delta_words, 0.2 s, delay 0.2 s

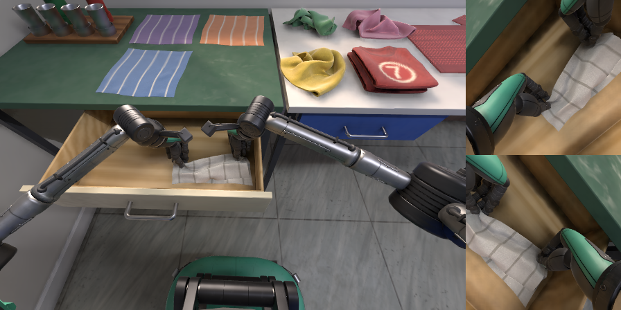R 4 492 302, 0 96 -28, -27 27 92, 0, tips 12 42 124, 17 49 125, 3 50 127, -13 48 121, -28 49 109. L -166 496 279, -1 95 -32, -25 -31 -92, 0, tips 16 -38 125, 23 -53 126, 3 -51 127, -13 -47 122, -27 -49 110. Base. Camera 1151, -1 85 52, 100 1 0

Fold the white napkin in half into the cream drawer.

R up 1 away 9 tipaway 5t505524489i501487495m502491495r500500500l500500500 L down 2 away 2 tipaway 2 ccw 1 open 1t501472488i497516494m502510495r500501500l500500500 B500500500
